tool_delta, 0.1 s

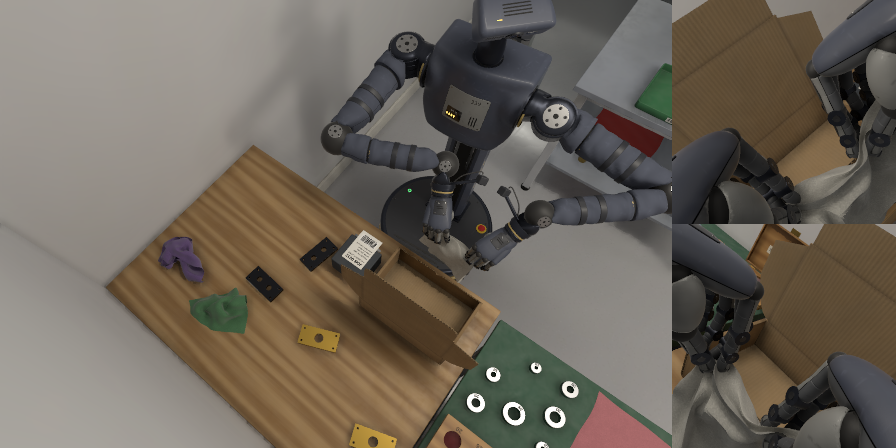R 255 1202 542, 12 97 -21, -29 -17 -94, 0, tips 16 36 125, 26 49 125, 4 50 126, -12 47 121, -27 49 109. L 328 1201 485, -26 97 1, 80 20 57, 0, tips 14 -41 125, 20 -54 126, 4 -52 125, -12 -47 121, -28 -49 109. Base. Camera 1386, -4 89 44, 100 5 0

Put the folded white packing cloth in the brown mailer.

R498488526499499500500t501524491i494487494m501494496r500500500l499500500 L499512523501500500500t503478491i500514494m500505497r500500500l500500500
